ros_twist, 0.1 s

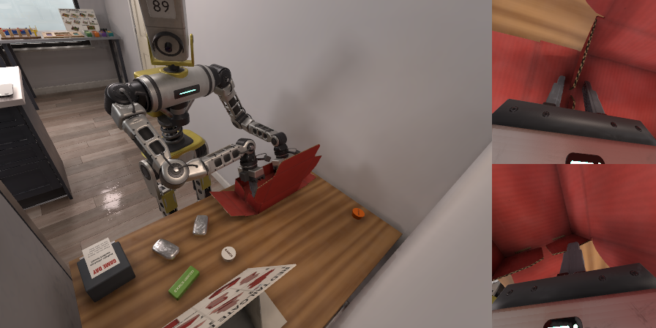R 443 53 892, 41 -7 -91, 90 -16 41, 0. L 457 309 822, 49 -9 -87, -17 -99 0, 34. Base. Camera 807 -519 1567, -47 63 -61, 76 65 8

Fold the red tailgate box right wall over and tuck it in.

right_twist: {linear: {x: -0.010, y: 0.003, z: -0.017}, angular: {x: 0.00, y: 0.00, z: 0.00}}
right_gripper: {position: 0.000}
left_twist: {linear: {x: 0.014, y: -0.003, z: 0.000}, angular: {x: 0.00, y: 0.00, z: 0.00}}
left_gripper: {position: 0.034}
cmd_vel: {linear: {x: 0.000, y: 0.000}, angular: {z: 0.00}}
